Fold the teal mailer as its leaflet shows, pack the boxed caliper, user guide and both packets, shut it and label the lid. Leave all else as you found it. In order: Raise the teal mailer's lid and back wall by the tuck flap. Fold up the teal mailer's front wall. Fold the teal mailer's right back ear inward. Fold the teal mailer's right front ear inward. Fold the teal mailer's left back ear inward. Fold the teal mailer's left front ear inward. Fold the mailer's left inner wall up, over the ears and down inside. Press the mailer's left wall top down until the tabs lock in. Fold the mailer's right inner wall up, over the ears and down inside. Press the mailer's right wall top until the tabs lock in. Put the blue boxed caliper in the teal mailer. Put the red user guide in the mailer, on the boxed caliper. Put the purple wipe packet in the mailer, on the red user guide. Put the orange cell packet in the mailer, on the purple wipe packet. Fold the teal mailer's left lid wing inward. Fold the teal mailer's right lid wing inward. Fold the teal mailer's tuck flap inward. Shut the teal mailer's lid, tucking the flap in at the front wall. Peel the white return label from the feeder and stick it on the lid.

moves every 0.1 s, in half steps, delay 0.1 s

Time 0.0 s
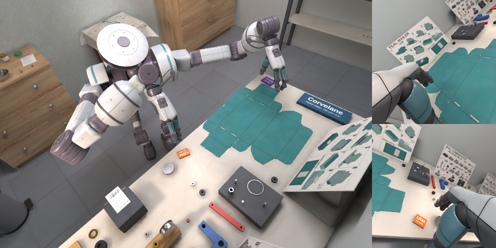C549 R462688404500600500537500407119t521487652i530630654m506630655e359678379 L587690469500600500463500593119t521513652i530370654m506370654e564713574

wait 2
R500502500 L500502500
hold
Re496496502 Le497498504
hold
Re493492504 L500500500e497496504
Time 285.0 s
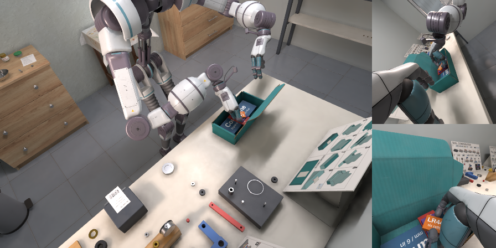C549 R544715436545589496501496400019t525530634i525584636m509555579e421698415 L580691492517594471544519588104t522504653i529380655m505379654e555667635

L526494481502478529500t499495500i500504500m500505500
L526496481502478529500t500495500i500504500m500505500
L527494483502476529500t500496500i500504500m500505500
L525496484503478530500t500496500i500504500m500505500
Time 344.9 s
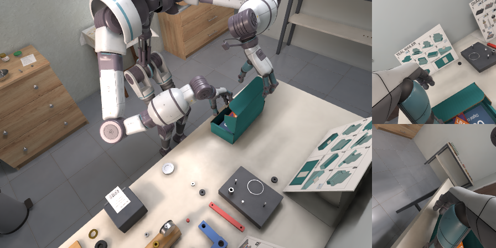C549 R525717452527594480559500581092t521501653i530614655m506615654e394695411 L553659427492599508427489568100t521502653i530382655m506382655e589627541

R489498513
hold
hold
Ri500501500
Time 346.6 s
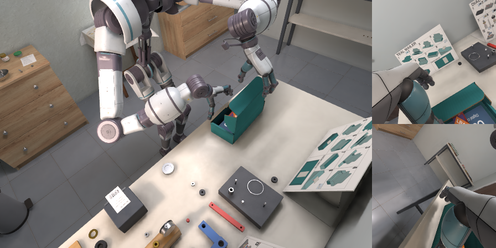C549 R520716452527595482560499580119t521458632i530657633m505658633e389694411 L553659427493599508427489568100t521502653i530382655m506382655e589627541

R438470440523520501500t500504505i500495505m500495505 L494508501
R452478440526522502500t500504503i500495504m500494504 L496508502
R463484440527524504500 L499508503
R466484441530524504500t500503501 L501508502
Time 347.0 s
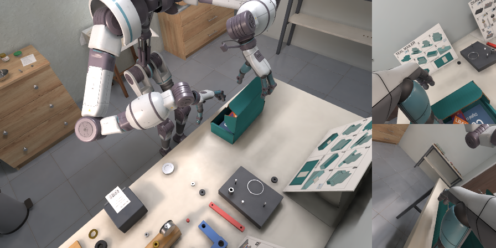C549 R507709440524597494570487570119t522465640i530650641m505650641e370684408 L551661427493599508427490568100t521502653i530382655m506382655e589629542

R464484442530524504500m500501500 L498510501
R462486441529524503500t500499499i500497501m500499500e440468507 L496508502501500502500
R462486441529526503500t500497498i500499500m500500501e442470511 L496506502
R463486443529526503500t500501500e446470509 L498506501
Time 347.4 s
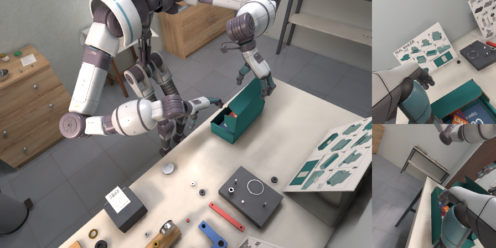C549 R499706429522597511582476552119t522468641i530647642m505648642e357677407 L551663428492599508427489568100t521502653i530382655m506382655e589630542

R463488443527524504500i500498501m500499500 L498510501
R465490444527524504500t500507504i500494503m500497500 L497510504
R469488446529524503500t500510506i500492504m500495501 L496508502
R476494451529524503500i500494503 L496510502
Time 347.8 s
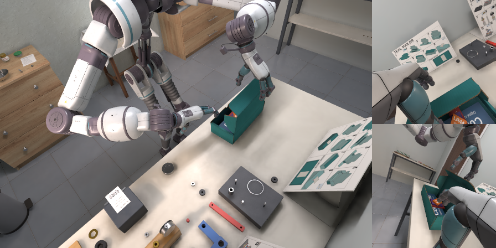C549 R491702417524593527590469530119t522469641i529644643m505647643e346670409 L551664428492599508427489568100t521502653i530382655m506382655e589631542

R486498457529524503500t500492496i500507497m500504499 L496508502
R496502463529524503500t500491495 L499508503
R503504467528524505500t500492496i500508496 L499510503501500502500
R506506469527524504500 L499510503
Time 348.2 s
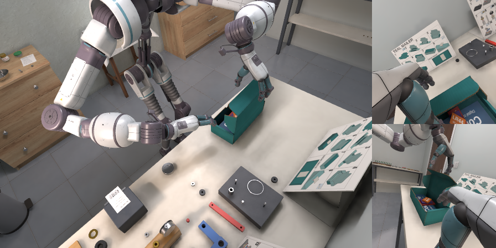C549 R488701408528586542594466506119t522469642i530646643m505648643e341670413 L550666429492599508427489568100t521502653i530382655m506382655e589632543

R508506468527526504500t500499499i500502499m500501499 L499508503
R504506470529526503500t500499499 L498508501
R505504472529524503500t500499499i500501499 L497508499
R504506473526524502500 L498508501
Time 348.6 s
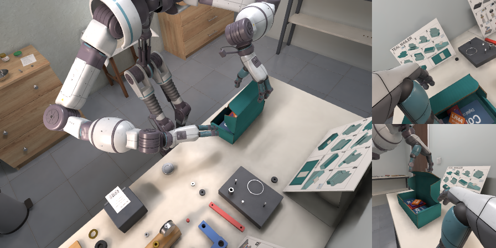C549 R490702402535577554594470482119t522467641i530649641m505649642e341672415 L550668429491599508427488567100t521502653i530382655m506382655e589633543

R504504470526524502500t500499499m500501499 L498510501
R503504471529524503500 L499510503e501498502
R506506474529526503500t500498499i500501499 L499510503501500502500e501498502
R510510481527524504500 L498508501e499502503
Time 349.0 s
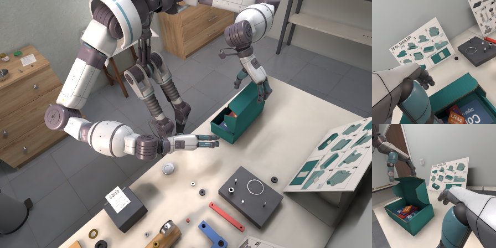C549 R491702396543565562589479460119t522468641i530650640m505650641e340674417 L549670429491599508427488567100t521502653i530382655m506382655e589634543

R518514488526522502500 L496508500
R540522506523522501500t500497497i500503498m500503498 L496508502
R562534526522520502500t500498499i500501499m500502499 L499510503
R575538539517518502500t500498496i500504496m500505496 L501508502
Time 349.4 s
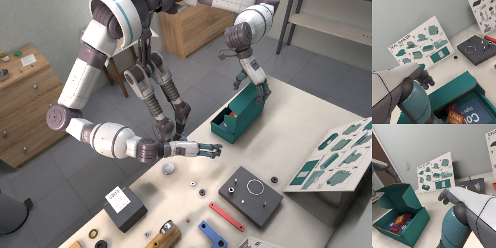C549 R496705394553553566581490442119t521464639i530651639m505651640e342676418 L549672430490599509427487567100t521502653i530382655m506382655e588634544

R578540544514516501500t500498497 L500508500
R568532545512512501500i500503497 L498510501
R551522545507506501500t500500498i500501499m500500499 L498508501
R541518542t500500499 L497508504
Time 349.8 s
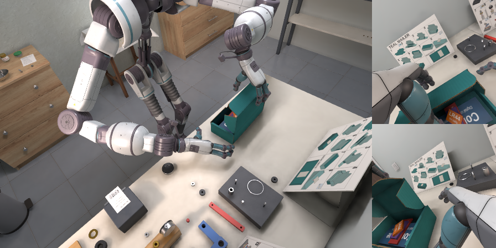C549 R512712403560546566575499433119t521461635i530655635m505656636e351683418 L549674430490599509427487567100t521502653i530382655m506382655e588635544

R535520540t500501500i500499501m500499501 L499508503501500502500
R534518538 L501510502
R532512535500502500500 L500508500
R519504519 L498506501
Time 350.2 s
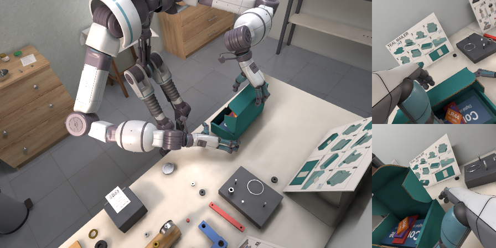C549 R520716412560545566574500433119t521461634i530655636m505655637e357689420 L548676430490599509427486567100t521502653i530382655m506382655e588636545

R506502506
R500500500
hold
Rt500501502i500498502m500498502
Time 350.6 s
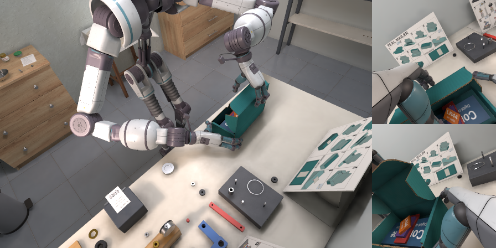C549 R523717414561545566573500432119t521461634i530654636m505655637e359691421 L548676430490599509427486567100t521502653i530382655m506382655e588637545

R499498498t500503505i500495504m500495504 L501500502
R499496498t500505506i500493506m500493506 L498498505
R499494498t500508506i500492507 L498498508
R499494498t500510506i500495504m500494504 L500498509
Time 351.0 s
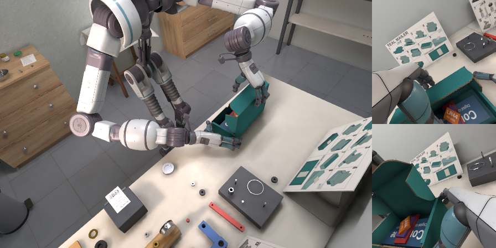C549 R523717414561545566573500432119t521465639i530650640m505650641e358690421 L548676431490599509427486567100t521502653i530382655m506382655e588637545

R499496498t501500502i500494505m500493506 L500500509
R499496498t500492494i500492505m500491506 L499500507
R497496499498500501500t500491493i500490507m500489507 L499500503502500499500
R497494499i501500500m500489506
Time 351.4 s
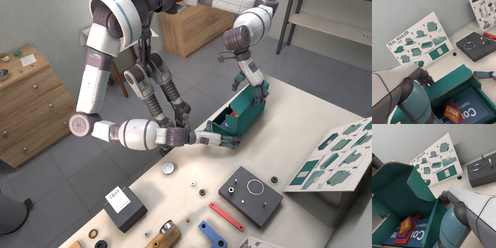C549 R522716414561545566573500432119t522467642i529642647m505642648e358690420 L548676433490599509427486567100t521502653i530382655m506382655e588637547

Rt500501500i500498500m500501499
Rt500507505i500494502m500501499
Rt500512507i500490504m500499499
Rt500501500i500499501m500496503 L499500503
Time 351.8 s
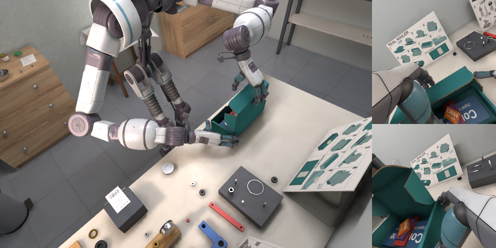C549 R522715413560546565573500432119t522466640i530636649m506636651e358689420 L548676433490599510427486567100t521502653i530382655m506382655e588637546

Rt500500499i500503499 L490500510
Rm500497502 L481498519
R500500500t500502501i500499500m500499500 L474500523e502498508
Rt500507503i500494502m500498500 L474502523
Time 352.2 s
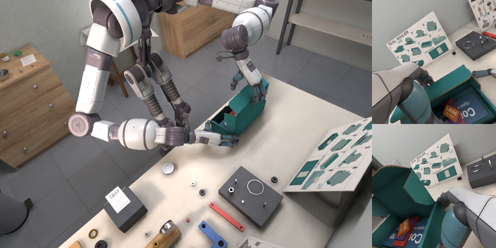C549 R522715413560546565573500432119t522470642i530635650m506632654e358689420 L546676435490599510427486567100t521502653i530382655m506382655e588637547

Rt500502502i500498502m500497501 L474506523
Rt500501501i500499502 L474510523501500502500
Rt500502501i500499500m500501500 L474510523
Rt500508503i500493501m500499500 L474510523502500504500
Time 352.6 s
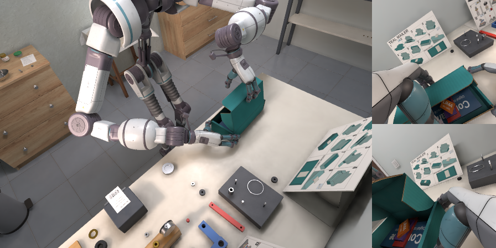C549 R522715413560546565573500432119t522473644i530636651m506629654e358689420 L540677440490599509427486567100t521502653i530382655m506381655e588638549

Rt500514505i499490502m500497500 L473512521504500503500
L475516520504500503500
Rt499512504i500491503m500495501 L478516519i500501500
Rt499510503i500490503m500494501 L482516517504500503500e501504506
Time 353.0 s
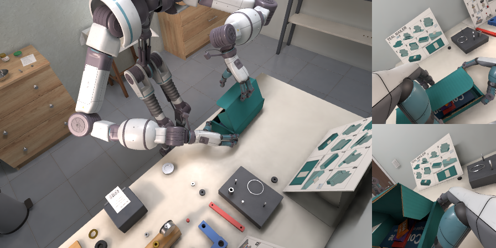C549 R522715414560546566574500433119t522480647i530630652m506627654e358689420 L535679445489599511427485567101t521502653i530381654m506381654e588641550

L490510510
Lm501502500
hold
Li500502501
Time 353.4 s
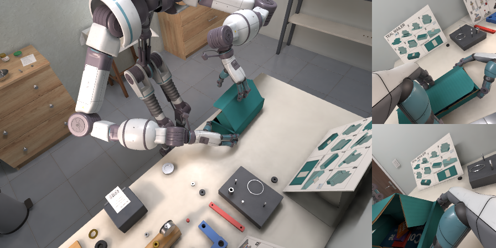C549 R522715413560546566574500433119t522481648i530630652m506627655e358689419 L532681447488599512427483566101t521502653i530381654m506381654e588641550

Lt500499500m500501500
L502502499501500502500i500503500
L504504498t500494501i500505500m500502500
Rt499508502 L506506499501498502500
L508506498t500495500i500505500m500503500
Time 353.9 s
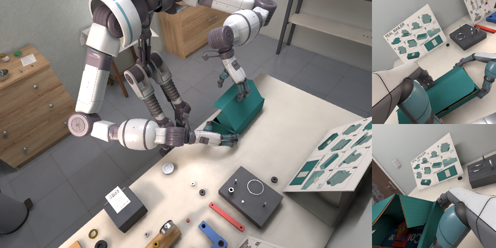C549 R522715413560546566574500433119t522481648i530630652m506627655e358689419 L533682447487598512427483566096t521499654i530383654m506382654e588641550

L506504499502498504500t500497500i500504501
L505504497t500497500i500504501m500503500
Lt500497500i499504500m500503500
Rt498507501i500489503m500494501 L502504499
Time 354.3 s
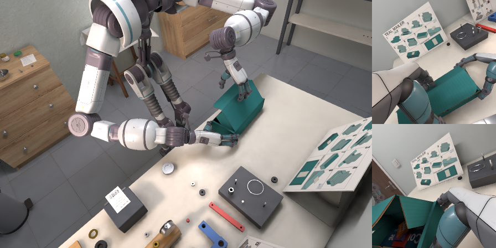C549 R522715413560546566574500433119t522481648i530630652m506627655e358689419 L534682446486598512427481565088t522494654i530387655m506385654e588642551

L502506499t500498500i500503500m500502500
Lt500498499i500504500m500503500
L503504501t500498499i500504500
L504506498t500497500i500504500m500503500
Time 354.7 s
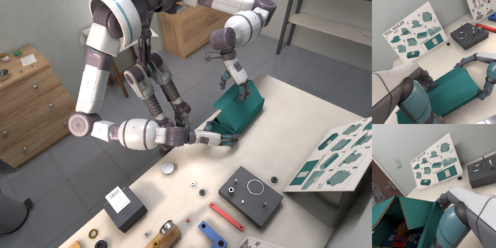C549 R522715413560546566574500433119t522480648i530630652m506627655e358689420 L534683446486598512427481565082t522491654i530390655m506388654e588642551

L502506499499500498500t500496500i500505500m500504500
L500506500t500496500i499505500m500504500
L500508500498500496500t500496500i499505500m500504500
L500508500498500496500t500496500i500505500m500505500
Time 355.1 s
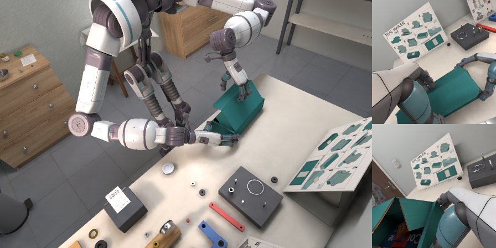C549 R522715413560546566574500433119t522480648i530630653m506627655e358689420 L535684446487599511426483566074t522487653i530394654m506392654e587642551

L500508500495500496500i500505500m500504500
L500508500494500492500t500497500i500505500m500504500
L497510504488500486500t500497500i500505500m500504500
L496512505482498480500t500496500i500504500m500504500
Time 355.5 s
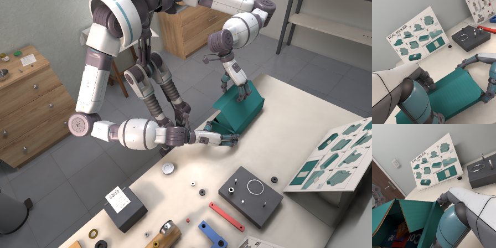C549 R522715413560546566574500432119t522480648i530630653m506627655e358689420 L535685445493599507426490566065t522483653i530399654m506396654e587643552

L494514506479500477500i500504500m500504500e498512508
L492514506478500476500t500496500i500504500e499512507
L495516503481500476500i500505500m500503500e496514505
Ri499488504m500494501 L496518500482500480500t500496499m500503500e493516504
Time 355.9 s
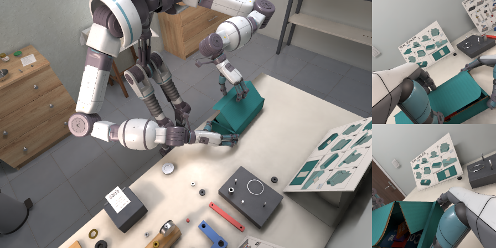C549 R522715413560546566574500432119t522480648i530630653m506627655e358689420 L534688446509599492426513566059t522480653i530401654m506400654e587646554

L498518501484500483500t500496499i500505500m500503500
L497520504487500484500t500496500m500503500
L501514502493500490500t500496500i500504500m500503500
L502508499496500497500t500495500
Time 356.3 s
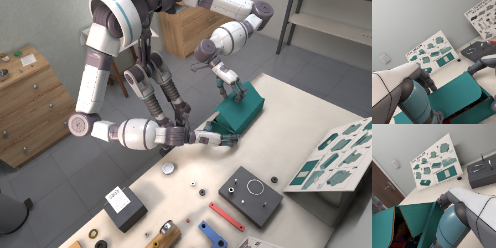C549 R522715413560546565573500432119t522480648i529631653m506626656e358689420 L534691446521596481428528564053t522478653i530405654m506404654e586649555

Li500504500m500502500
Lt500495500m500502500
Lm500503500
Lt500495499i500504500
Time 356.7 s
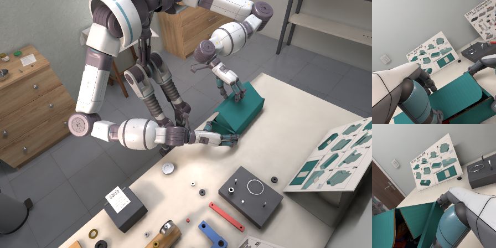C549 R522715413560546565573500432119t522480648i529631653m506626656e358689420 L534691446522596480428529563049t521476653i530408654m506406654e585650555

L506508494503500501500
L510512490505500504500t500495499i499504499m500503499
L512514489506500506500m500502500
L513514491505500504500
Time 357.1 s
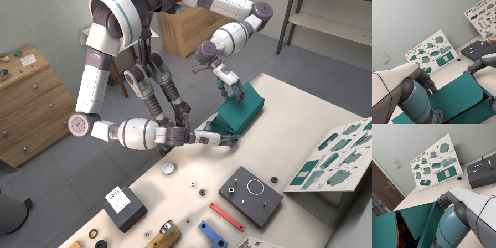C549 R522715413560546565573500432119t522480648i529631653m506626656e358689420 L535692445520596482428527564044t521475653i530411654m506409654e585650555

L511514492505500504500i500499501
L510514493t500497500
L509512495t500498500i501499501m499500500
L507512496501500502500t500498500
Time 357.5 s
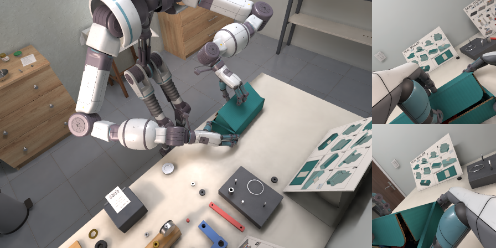C549 R522715413560546565573500432119t522480648i529631653m506626656e358689420 L537694443518597484427524565046t521476653i529410654m506409654e585650555

L504512495t500498500m500499500
L504514495501500502500i500499500e501498497
L504514495
L505512497t500497500
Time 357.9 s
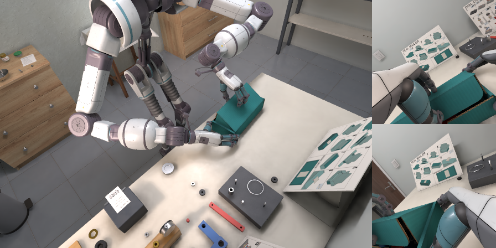C549 R522715413560546565573500432119t522480648i529632653m506626656e358689420 L538696443517597485427523565049t521477654i530409655m506407654e585650555

L504510498
L500512500t500495499i500501500m500501500
L499512503500500500500t500492499i500502500
L499512503499500498500i500503500m500503500
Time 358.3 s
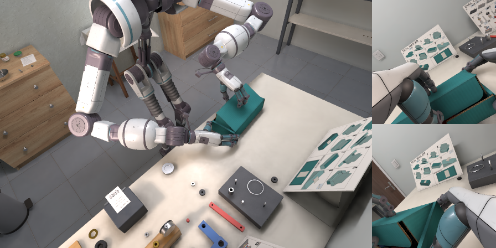C549 R522715413560546565573500432119t522480648i529631653m506626656e358690420 L537697443517597485427523565050t521478654i530409655m506407654e585650556

Ri501485504 L499510503t500492499
L499510503t500492499
Ri501486503 L500508500500500500500
Lt500494499
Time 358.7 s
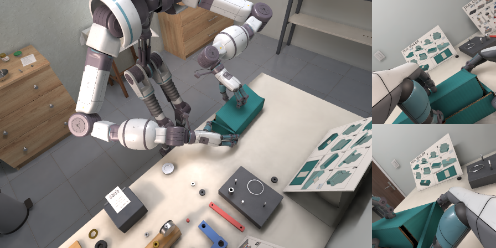C549 R522715413560546565573500432119t522480648i530630653m506626656e358690420 L537698443519597484428525565049t521477653i530409655m506406654e585651556

L502506499i500502499m500503500
Lt500495499
L502504499502498504500t500497500i500501500m500502500
L499504503504500507500t500499500m500501500
L497502506507500510500t500501500i500499500m500499500
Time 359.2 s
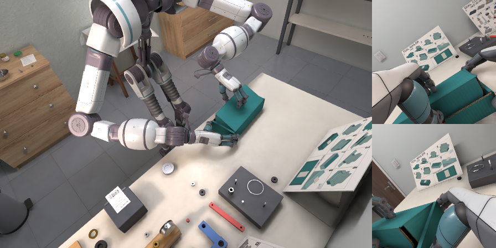C549 R522715413560546565573500432119t522480648i530629653m506626656e358689420 L537698443519597484428525564050t521478653i530409654m506406654e585652556

L495502507510500510500i500499500m500499500
L493502508510500510500
L492504506511500512500
L494506506511500512500t500503500i500499500m500500499e502492499
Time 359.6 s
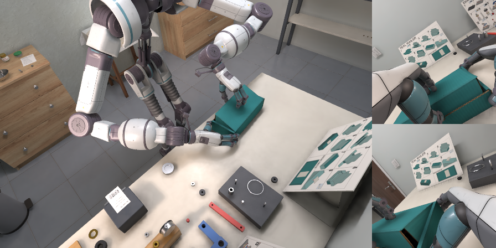C549 R522715414560546566574500432119t522480648i531628653m506626656e358689420 L536699445513599489427517566055t521479653i530405655m506402655e585651556

L497508504511500512500t500506500i500494500m500496500e502492499
L497506504511500512500t500502500i500497500m500499500e503494501
L497510504509500513500t500503500i499495499m500496500
L499508503508500511500
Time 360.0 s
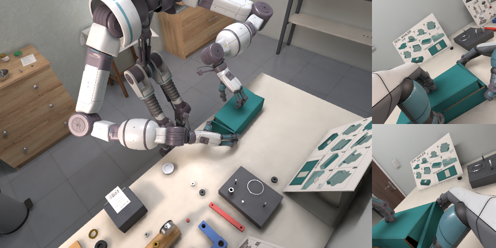C549 R522715414560546566574500432119t522480648i531628653m506626656e358689420 L534699446505600496426506567062t521483653i530401655m506399654e585650556

L499508503506500508500t500503500i499497500m499496501
L500508500506500506500i500499501m499497501
L500510500506500506500i500501500
L502510499505500504500
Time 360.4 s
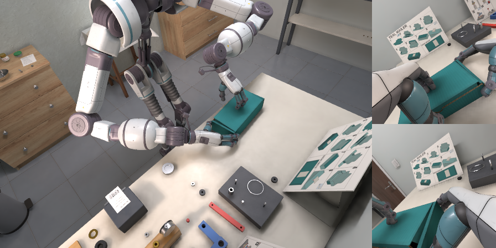C549 R522715413560546566574500432119t522480648i531628653m506626656e358689420 L534701447499600501426499567068t521485653i529397655m506396654e586650556

L500510500504500503500
L500508500
L500508500501498502500m500499501
L501508502m500500501
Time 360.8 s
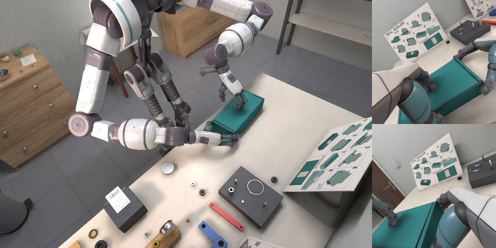C549 R522715413560546566574500432119t522480648i531628653m506626656e358689420 L534702447497600503426496567068t521485653i529399654m506395654e585650556

L501510502i501500501
L500512500
L500512500m499501501
Rt499508502i499489503
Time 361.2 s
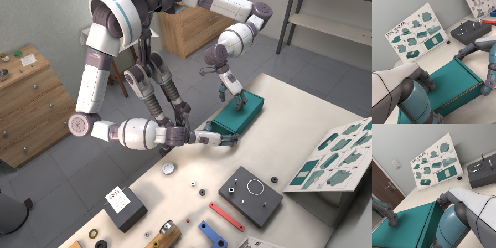C549 R522715414560546566574500432119t522480648i531628653m506626656e358689420 L534702447498600502426497567068t521485653i530399655m506395655e585651556

hold
Lm500501500
hold
Li500500499m500502500
Rt499506501i500491502m500496500
R502500499t500502500i500497501m500499500
Rt500499500i500501500m500501500 Lm500502500
R503500501
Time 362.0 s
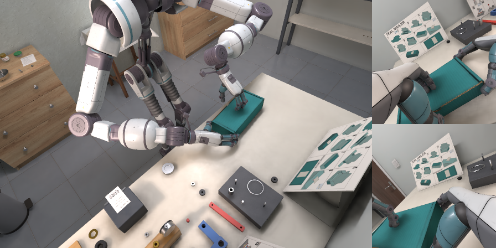C549 R522715413560546565574500432119t522478647i530630653m506627656e358689420 L534703447497600503426496567067t521485653i530399654m506396654e585651556

R502498499t500500499i500500499m500501500
R489492488t500500499i500500499m500502499
R473484471t500499499i500503498m500504499
R464478463t501494496i500509495m500510495 L500498500i500500501
R460476460t500496498i500505498e466460480 L500492500m500502500
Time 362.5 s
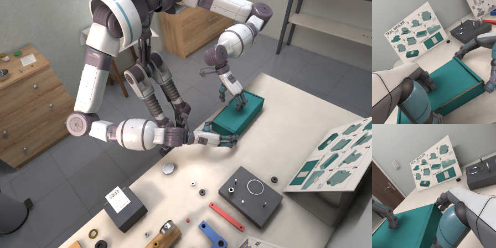C549 R520713411560546565573500432119t522476646i530631651m506629655e356687419 L534703447497600503426496567067t521485653i530399654m506396654e585651556

R456472460t500497498i500507497m500510494 L502486499501500502500
R451464460t499500500i500503499m500504497 L503480496e506484494
R444454460t500504502 L504472495
R437448459t500505503i500499501m500498501 L507466496
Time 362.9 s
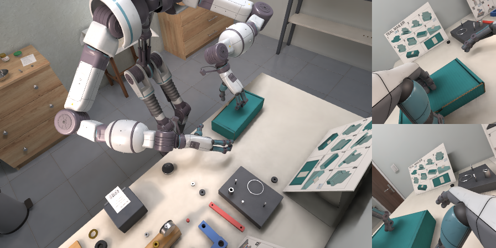C549 R510707402561546565573500432119t522472643i530640647m506640649e348678415 L534700447496600503426495567067t521485653i530399655m506398654e586649556

R433446459t500512504i500492503m500494502 L506460494
R437450463t500501501i500498502m500498502 L504460495
R460470476t500501502i500497503m500497503 L503474496
Rt500499501i500499501
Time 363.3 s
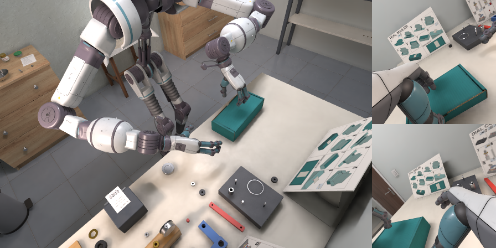C549 R496695393561546565573499432119t521480647i530635650m506636650e337666414 L535692446496600503426495567066t521485653i530399655m506398654e587646554

R502500499t500504502m500498501
Ri500499500
Rt500502501
hold
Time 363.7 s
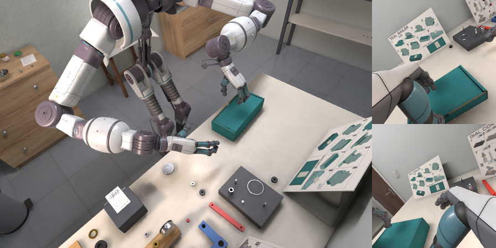C549 R495694392560546565573500432119t521481649i530634651m506635652e336666414 L536691446496600503426495567066t521485653i530399655m506398654e587645554

R498500501 L498500501
R498500501 L498500501
hold
hold
